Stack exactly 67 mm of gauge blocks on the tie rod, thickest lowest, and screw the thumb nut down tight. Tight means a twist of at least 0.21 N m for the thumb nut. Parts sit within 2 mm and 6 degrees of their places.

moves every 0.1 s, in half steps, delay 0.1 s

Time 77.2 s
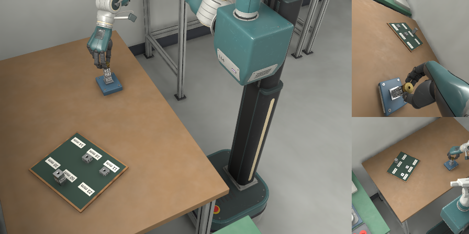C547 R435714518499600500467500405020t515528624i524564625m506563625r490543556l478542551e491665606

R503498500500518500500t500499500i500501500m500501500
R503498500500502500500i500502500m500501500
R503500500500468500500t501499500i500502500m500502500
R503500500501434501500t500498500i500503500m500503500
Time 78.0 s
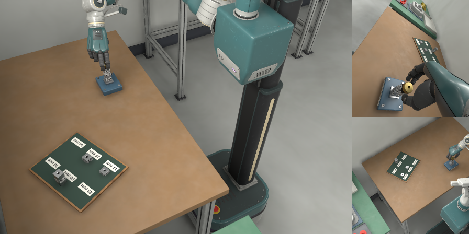C547 R435714518499600500527500404033t515523624i524571625m506571626r490543558l478541552e483661600

R503498500503390500500r501497504l501499506
R504500498503390500500m501500500r500498504e434470418
R504498498503390500500r500499504l500501503
R503498500504390501500r500500502l500500502
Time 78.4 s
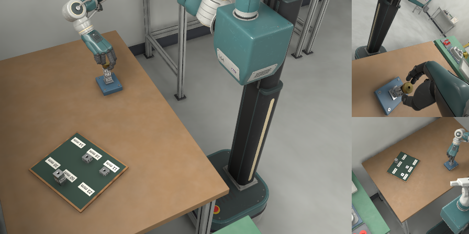C547 R435714518499600499588500452034t515522624i524571625m506571626r490540563l478540558e469654585

R504500501504390501500r500500502
R503500500501392501500
R503500500503392503500e477486449
R503500500503390503500
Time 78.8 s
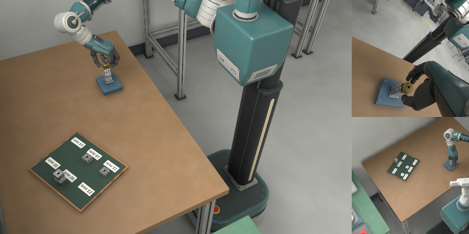C547 R435714518500600498595501530034t515522624i524571625m507571626r490540566l478539560e460651571

R503498500504390501500e490482469
R503498500503390503500e498470479
R501498501503390503500
R503498500503390503500e509478508
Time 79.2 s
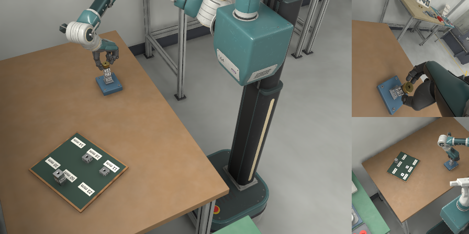C547 R435714518500600499544501590034t515522624i524571625m507571626r490540566l478539560e458646565

R503500500503392503500
R501498499501392501500
R503500500501392501500
R504498498501392501500
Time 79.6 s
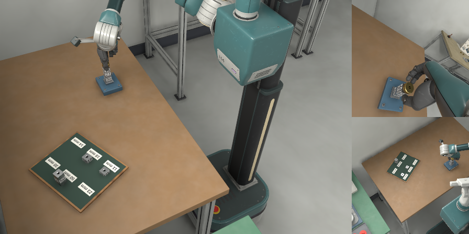C547 R434714518500600499466500594034t515522624i524571625m507571626r490540566l478539560e461643569

R504498498501392501500
R504498498501392501500
R503500500501392501500e571570603
R503500500501392501500
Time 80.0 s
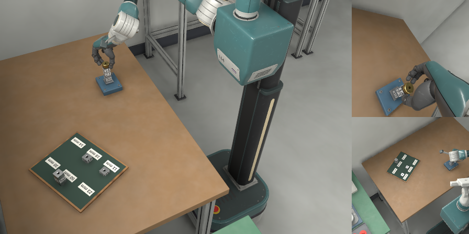C547 R435714518500600500409500541034t515522624i524571625m507571626r490540566l478539560e470648585

R501500501501394501500
R503496500499400501500
R503498500499406501500
R500498500499410501500
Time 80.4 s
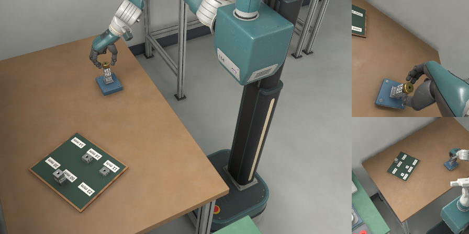C547 R435714518500600501406500467034t515522624i524571625m507571626r490540566l478539560e486662603

R500500500499412501500
R500498500497438500500
R500498500497474500500
hold
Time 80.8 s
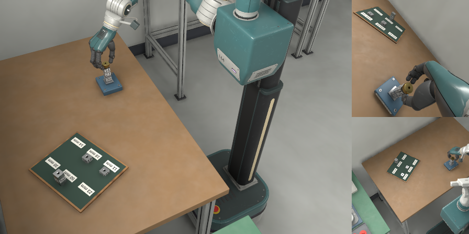C547 R435714518499600500435499424034t515522624i524571625m507571626r490540566l478539560e493666607

hold
R503498500499512499500t500502500m500498500
R504500501499524499500t500505500i500496500m500494500
R506500500500522500500t500505500
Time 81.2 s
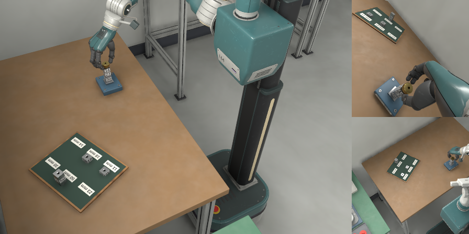C547 R435714518499600499431499427032t515523624i524570625m507570626r490540566l478539560e494666607

R504498498500518500500t500505500i500496500m500494500
R501498499501542499500t500505500i500496500m500495500
R501500499501570499500t500500499i500496500m500499499
R504500498500588500500t500503499i500499500m499497498
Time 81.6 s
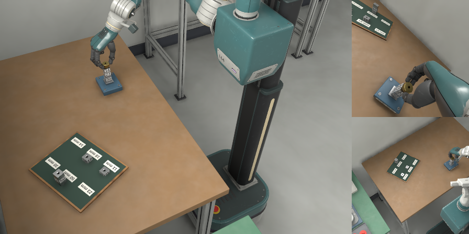C547 R435714518500600500415500448023t515527625i524566625m507565626r490540566l478539560e493665607

R504500498499598501500t502510497i499497499m499494497r500500498l501500498
R503498497500604500500t502517496i498494498m499491497r500500497e422458440
R503498497499608499500t503518495i498493498m500490497r500500497l501500497
R503498497500610500500i499493498m500491497r500500497e418448409
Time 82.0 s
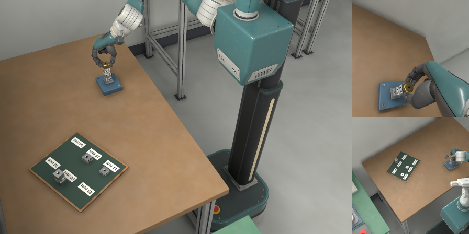C547 R435714518500600499401500517021t515529624i523565625m506564625r490540564l479539558e480659598

R501500499501612499500r500500497l501500498
R501498499501612499500t502517495r500500497l501500498e440464409
R501500499500612497500r500500497l500500498e454468417
R501500499500614497500e466466425
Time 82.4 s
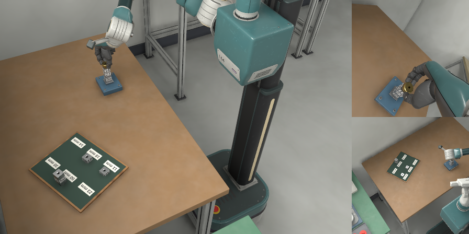C547 R435714518499600499445500583020t514529624i524565625m506564625r490540560l479540555e465650579

R503498500500614497500t503517495r500501497l500500498
R503498500499612499500
R503500500499612499500
R503500500499614499500r500501499l500501499
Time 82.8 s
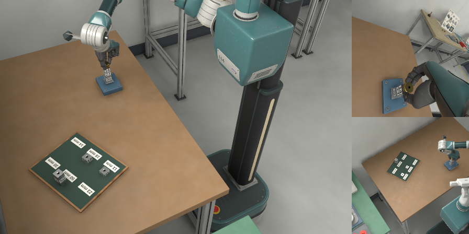C547 R435714518499600500524501597020t514529624i524564625m506564625r490540557l479540553e459647567

R503500500497614497500
R503500500497612497500e506512520
R503498500497612497500t503517495r499501499l500501499
R503498500497614500500
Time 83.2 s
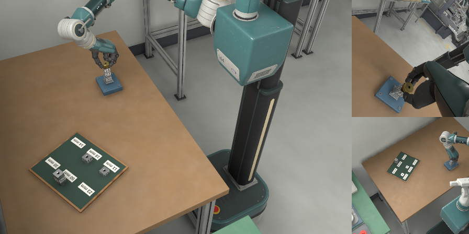C547 R435714518499600500587501549020t514529624i524564625m506564625r490541557l478541552e458650567

R504500501497614500500
R504498501497614500500e535512565
R503498500496614499500
R503498500496612499500
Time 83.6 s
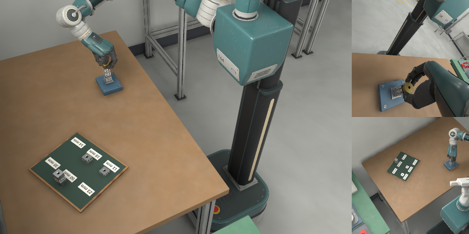C547 R435714518499600501595501469020t514529624i524564625m506564625r490542556l478541551e464653578

R504498501497612500500
R504498501497614500500
R503498500496614502500
R503498500496610502500
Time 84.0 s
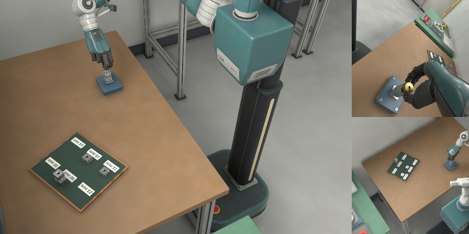C547 R435715518500600501542501409020t514529624i524564625m506564625r490542556l478541551e476658594

R503498500496602502500
R503498500497592500500
R504498498497560500500
R504498498497524500500
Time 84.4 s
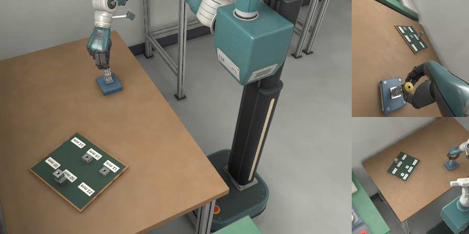C547 R435715518500600500473500404020t514529624i524565625m506564626r490542556l478541551e489664605

R503498497499506501500t504516496i498492498r500501500
hold
Rt504514496i499494498m500493497
Rt502509498i500496499m500495499
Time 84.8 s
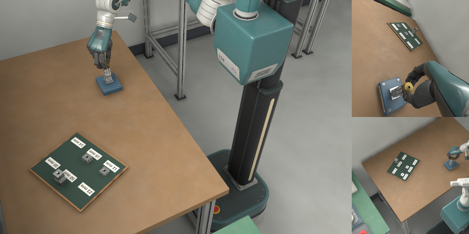C547 R435715518499600500468500405020t515529624i523565625m506564625r490543556l478541551e491665606

R504498498500510500500t501504499i500498499m500498499
R504498498500522500500t499500500i499500500m500501500
R504498498500518500500t500499500i499501500
R503498500500506500500t501499500i500502500m500502500
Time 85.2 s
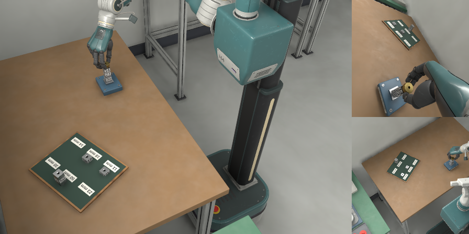C547 R435714518499600500459500409023t514527625i523565625m506565626r490543556l478541551e492665606

R503500500500472500500t501498500i500503500m500502500
R503500500500436500500t501496500i500505500m500506500r500499501l500500501
R501500499501412501500m500504499r500497503
R501498499501400501500i500502500r500498506l501498505e444470457
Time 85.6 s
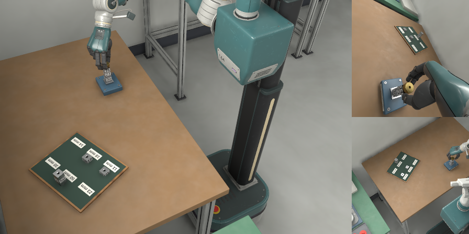C547 R435715518500600500487500401031t515524625i523570625m506570626r490542557l478541552e490664605

R501498499501394501500t500499500l501499503
R501496499501390501500i501500500r500500503l501498504e429466435
R504500498501390501500r500500502l501498503
R504498498503390500500r500500502l501499503e434472421
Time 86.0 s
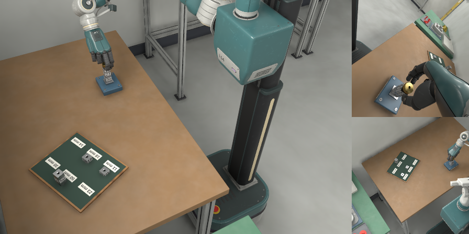C547 R435714518499600500561500421033t515523625i524571625m506571625r490540562l479539556e476658594

R504500498503390500500r500500502
R501498499503390500500r500500502
R503500500503390500500r500500502l500500501
R503500500503390503500e468482438
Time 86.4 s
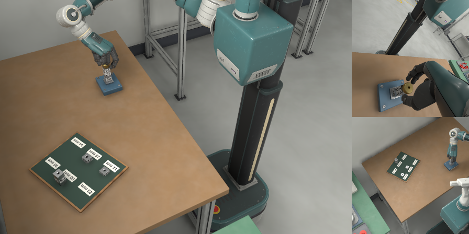C547 R435714518500600499599500489033t515523625i524571625m506571625r490540565l479539559e464653578

R504500501503392503500
R503498500503392503500
R503500500503390503500e490472464
R501498501503390503500
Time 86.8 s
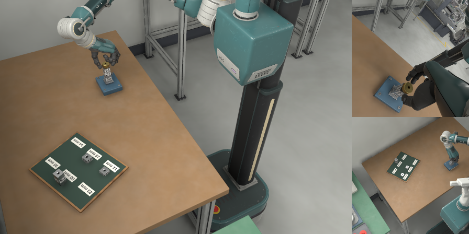C547 R435715518500600498577501563033t515523625i524571625m506571625r490540566l479538559e459650567

R503496500503390503500e502476491
R503498500503390503500
R501498499503392503500
R501500499501392501500e519494536
